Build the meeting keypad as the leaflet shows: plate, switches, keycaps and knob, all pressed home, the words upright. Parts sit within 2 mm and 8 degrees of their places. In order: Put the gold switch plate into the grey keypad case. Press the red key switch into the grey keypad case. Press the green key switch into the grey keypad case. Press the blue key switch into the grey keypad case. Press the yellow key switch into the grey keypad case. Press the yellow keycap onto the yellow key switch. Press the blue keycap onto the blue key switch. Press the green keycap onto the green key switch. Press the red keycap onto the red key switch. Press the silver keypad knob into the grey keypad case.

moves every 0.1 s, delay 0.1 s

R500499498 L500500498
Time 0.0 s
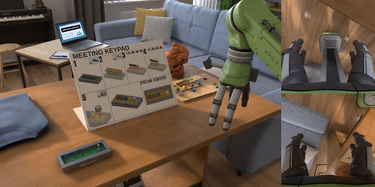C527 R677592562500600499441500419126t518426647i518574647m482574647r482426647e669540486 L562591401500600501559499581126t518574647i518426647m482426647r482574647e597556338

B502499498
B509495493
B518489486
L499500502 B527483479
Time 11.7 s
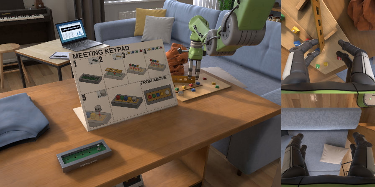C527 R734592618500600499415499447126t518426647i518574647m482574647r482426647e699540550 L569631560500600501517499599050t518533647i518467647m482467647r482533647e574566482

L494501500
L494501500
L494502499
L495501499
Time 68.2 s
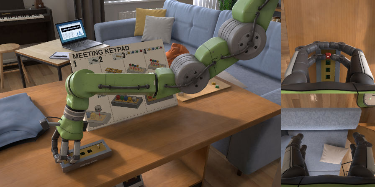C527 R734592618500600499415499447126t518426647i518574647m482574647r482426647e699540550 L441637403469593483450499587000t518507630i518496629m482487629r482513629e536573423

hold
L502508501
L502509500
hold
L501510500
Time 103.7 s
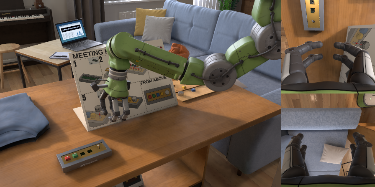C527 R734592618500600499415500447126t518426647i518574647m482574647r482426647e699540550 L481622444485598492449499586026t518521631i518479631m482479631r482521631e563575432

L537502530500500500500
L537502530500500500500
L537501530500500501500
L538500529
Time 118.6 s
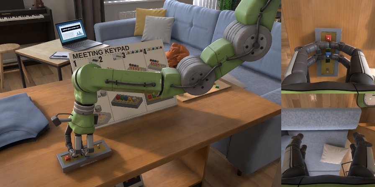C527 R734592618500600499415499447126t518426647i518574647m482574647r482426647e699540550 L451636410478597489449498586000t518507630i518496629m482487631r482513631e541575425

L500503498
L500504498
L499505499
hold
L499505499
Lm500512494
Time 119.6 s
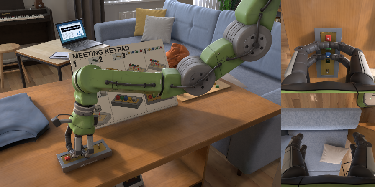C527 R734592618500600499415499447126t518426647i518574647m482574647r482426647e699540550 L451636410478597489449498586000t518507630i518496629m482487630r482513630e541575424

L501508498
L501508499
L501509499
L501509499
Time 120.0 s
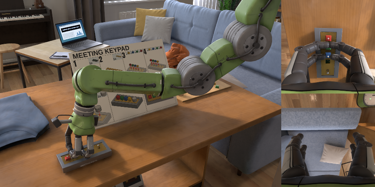C527 R734592618500600499415499447126t518426647i518574647m482574647r482426647e699540550 L451637409478597489449498586000t518507630i518496629m482487630r482513630e541575424

L501509499
hold
hold
hold
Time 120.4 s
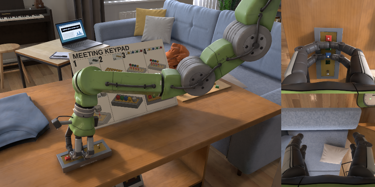C527 R734592618500600499415499447126t518426647i518574647m482574647r482426647e699540550 L451638409478597489449498586000t518507630i518496629m482487630r482513630e541575424

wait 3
L501507499
hold
L501508499
L501509499
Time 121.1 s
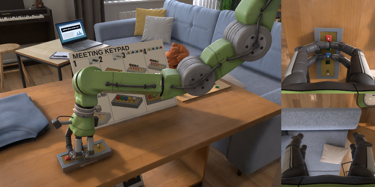C527 R734592618500600499415499447126t518426647i518574647m482574647r482426647e699540550 L451638409478597489449498586000t518507630i518496629m482487630r482513630e541575424

L502509499
L502510499
L502511499
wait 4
L502508499t500497497i500506496m500510496r500490496
L502506499t500503500i500498499m500503499r500497499
L501504499t500510501i500488501m500496501r500504501
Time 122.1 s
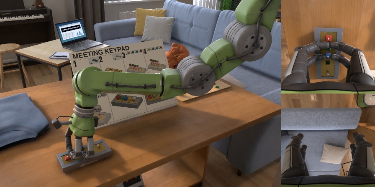C527 R734592618500600499415499447126t518426647i518574647m482574647r482426647e698540550 L451638409478597489449498586000t518507629i518496629m482487629r482513629e541575424

L501502499t500513502i500484501m500493501r500507501
L500499499i500487502m500492502r500508502
L500497499t500505500m500491502r500508502
Lr500506501
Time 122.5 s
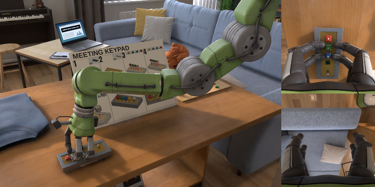C527 R734592618500600499415500447126t518426647i518574647m482574647r482426647e699540550 L451637409478597489449499586022t518520631i518482630m482482630r482518630e541575425

Lm500494501
L500499498
Lm500494502
Lm500500501r500500501
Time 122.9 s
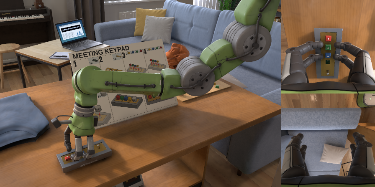C527 R734592618500600499415500447126t518426647i518574647m482574647r482426647e699540550 L451637409478597488449499586024t518520630i518481631m482477631r482522631e541575424

Lm500502500r500498500
L500499499m500503500r500497500
L500491499m500503499
L501482500
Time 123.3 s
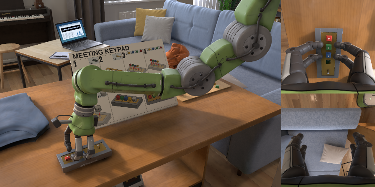C527 R734592618500600499415500447126t518426647i518574647m482574647r482426647e699540550 L451636409478597489449499586024t518520630i518480631m482479631r482521631e541575424

L505476505m500501500
L511474513
L521475525
L530478534
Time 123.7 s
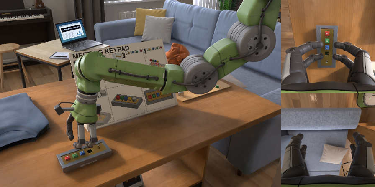C527 R734592617500600499415500447126t518426647i518574647m482574647r482426647e699540550 L456625415478597489449498586024t518520630i518480631m482480631r482520631e546574427

L533487537
L532495535
L531501534
L532503535
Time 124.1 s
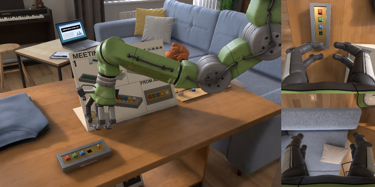C527 R734592618500600499415499447126t518426647i518574647m482574647r482426647e699540550 L469621430477597488449498586024t518520630i518480631m482480631r482520631e558576430

L534503535
L535502535
L536502534
L535501533
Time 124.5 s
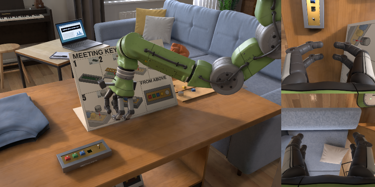C527 R734592618500600499415500447126t518426647i518574647m482574647r482426647e699540550 L483622446477597488449499586024t518520630i518480631m482480631r482520631e569578431

L536501532
L538501531
L540502529
L540502528
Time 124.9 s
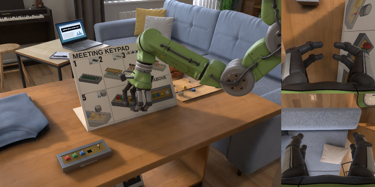C527 R734592618500600499415500447126t518426647i518574647m482574647r482426647e699540550 L499622459477597488449499586024t518520630i518480631m482480631r482520631e578578429

L540501528500500499500
L540499528
L539499527
L538500526
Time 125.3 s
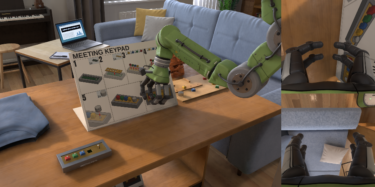C527 R734592618500600499415499447126t518426647i518574647m482574647r482426647e699540550 L516622472477597488449499586024t518520630i518480631m482480631r482520631e581578425

L539502525
L541503526
L543503526
L543501526
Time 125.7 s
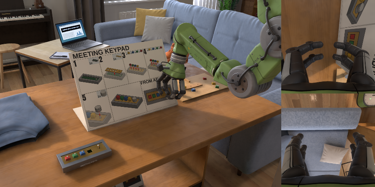C527 R734592618500600499415500447126t518426647i518574647m482574647r482426647e699540550 L533623483477597487449499586024t518520630i518480631m482480631r482520631e581578424

L542501527
L541501529500500499500
L538500532
L533498536
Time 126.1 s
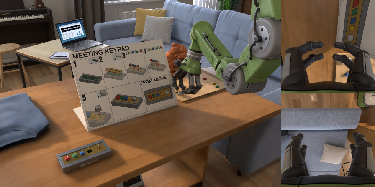C527 R734592618500600499415500447126t518426647i518574647m482574647r482426647e698540550 L550623496477596487449499586024t518520630i518480631m482480631r482520631e578577430

L527498540
L521498544
L512502546
L504506546
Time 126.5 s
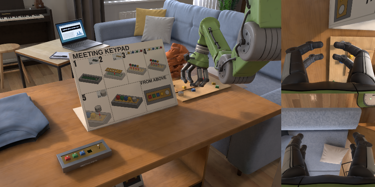C527 R734592618500600499415500447126t518426647i518574647m482574647r482426647e698540550 L558623514477596487448500586024t518520630i518480631m482480631r482520631e577576447

L496511546
L490514546
L487517537
L486518525
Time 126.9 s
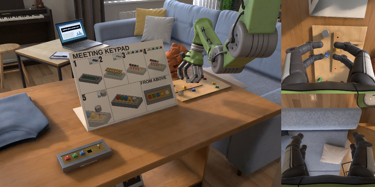C527 R734592618500600499415500447126t518426647i518574647m482574647r482426647e698541550 L555629532478596486448501586024t518520630i518480631m482480631r482520631e575575464

L489517513
L492513505
L496507501
L498502500
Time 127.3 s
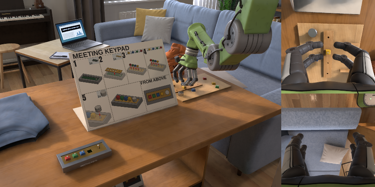C527 R734592618500600499415500447126t518426647i518574647m482574647r482426647e699541550 L552635536478597487448500586024t518520630i518480631m482480631r482520631e574576468

L499500499
hold
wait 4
L500498498
hold
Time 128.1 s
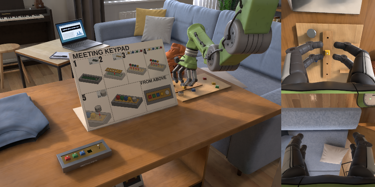C527 R734592618500600499415499447126t518426647i518574647m482574647r482426647e699540550 L552635536478597487449499586024t518520630i518480631m482480631r482520631e574576467

hold
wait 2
L500501498
L500502497
L500503497
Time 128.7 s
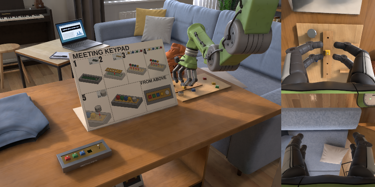C527 R734592618500600499415499447126t518426647i518574647m482574647r482426647e699540550 L552635536478597487449499586024t518520630i518480631m482480631r482520631e574576467

L500503497
L499504498
L499504498
L500504499
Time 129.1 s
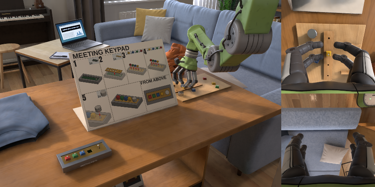C527 R734592618500600499415499447126t518426647i518574647m482574647r482426647e699540550 L552637535478597487449499586024t518520630i518480631m482480631r482520631e574577467

L500503499
L500502499
hold
hold
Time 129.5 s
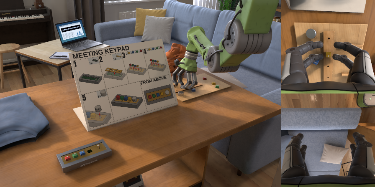C527 R734592618500600499415499447126t518426647i518574647m482574647r482426647e699540550 L552638535478597487449500586024t518520630i518480631m482480631r482520631e574577467

hold
L499499498t500495500i500505500m500505500r500495500
L498499498
Li500505500m500505500r500495500
Lt500497500i500505500m500505500r500495500
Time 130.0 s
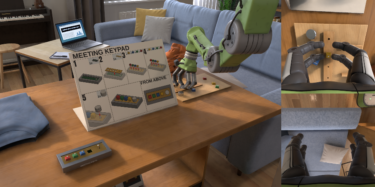C527 R734592618500600499415499447126t518426647i518574647m482574647r482426647e699540550 L551638535478597487449499586015t518516630i518485631m482485631r482516631e574577466

Lt500497500i500505500m500505500r500495500
Lt500497500i500505500m500505500r500495500
Lt500497500i500505500m500501500r500500499
Lt500496500i500505500r500500499
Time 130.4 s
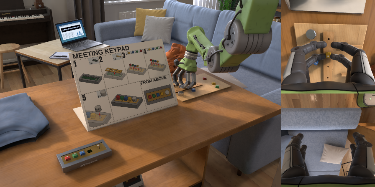C527 R734592618500600499415499447126t518426647i518574647m482574647r482426647e699540550 L551638535478597488449499586006t518512631i518490631m482487632r482513632e574577466

Lt500496500i500505500m500500499
Lt500496500i500504500
L500499499500500501500t500496500
Lt500496500
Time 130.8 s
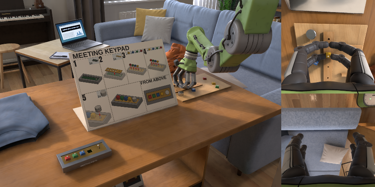C527 R734592618500600499415499447126t518426647i518574647m482574647r482426647e699540550 L551638535478597487449499586000t518508631i518494631m482487631r482514631e574577466

Lt500500499i500502499m500501500
Lt500499498i500505497m500504498r500496498
Lt500498497i500507496m500506497r500494497
Li500506496
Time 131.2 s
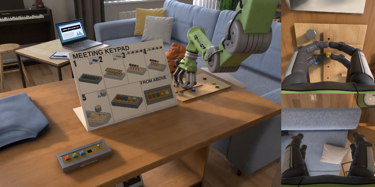C527 R734592618500600499415499447126t518426647i518574647m482574647r482426647e699540550 L552638535477597487449499586000t518508630i518495631m482488631r482514631e574577466

Lt500497498i500506496m500507497r500493497
hold
hold
hold
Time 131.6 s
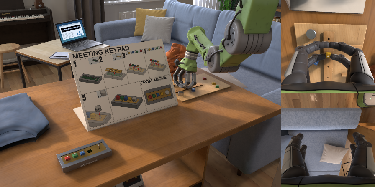C527 R734592618500600499415499447126t518426647i518574647m482574647r482426647e699540550 L551638535477597487449499586000t518508630i518496630m482488631r482513631e574577467

hold
Lm500506496
hold
hold
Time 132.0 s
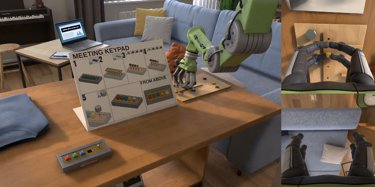C527 R734592618500600499415499447126t518426647i518574647m482574647r482426647e699540550 L551638535477597487449499586000t518508630i518496630m482488631r482513631e574577467

hold
Lm500506497
hold
hold
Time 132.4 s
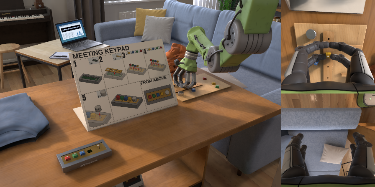C527 R734592618500600499415499447126t518426647i518574647m482574647r482426647e699540550 L551638535477597487449499586000t518508630i518496630m482489630r482513631e574577467

hold
hold
L499491498
L500482496
L505475492
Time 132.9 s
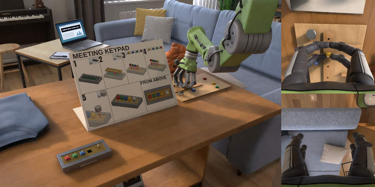C527 R734592618500600499415499447126t518426647i518574647m482574647r482426647e699540550 L551636535477597488448499586000t518508630i518496630m482489630r482513631e574576466

L511474484
L515476471
L517481459
L511488452
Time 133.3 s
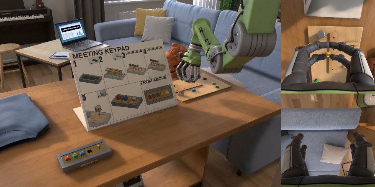C527 R734592618500600499415499447126t518426647i518574647m482574647r482426647e699540550 L556626527477597488449498586000t518508630i518496630m482489630r482513631e576577455

L502493451
L493496452
L486497454498501500500
L479499457
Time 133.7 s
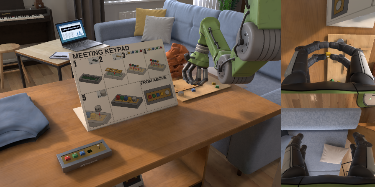C527 R734592618500600499415499447126t518426647i518574647m482574647r482426647e699540550 L557622507477597489449498586000t518508630i518496630m482489630r482513631e577577437

L474500461498500500500
L468500465
L463500469
L460500471
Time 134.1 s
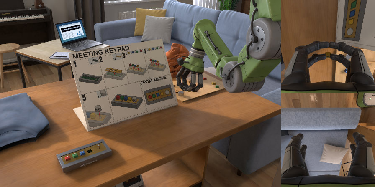C527 R734592618500600499415499447126t518426647i518574647m482574647r482426647e699540550 L545622492478597487449499586000t518508630i518496630m482489630r482513631e579577426

L458501472
L458500474
L459500474499501501500
L460500473
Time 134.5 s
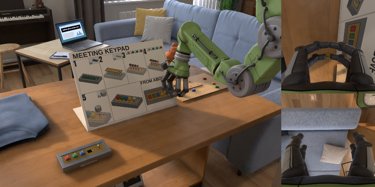C527 R734592618500600499415499447126t518426647i518574647m482574647r482426647e699540550 L529622481478597487449500586000t518508630i518496630m482489630r482513631e581578424

L460500471
L460501471499500501500
L461503471
L461503471
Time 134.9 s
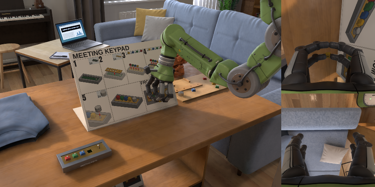C527 R734592618500600499415499447126t518426647i518574647m482574647r482426647e699540550 L512622469478597487450501586000t518508630i518496630m482489630r482513631e580578427

L462502471
L463500471
L463498470
L463498467
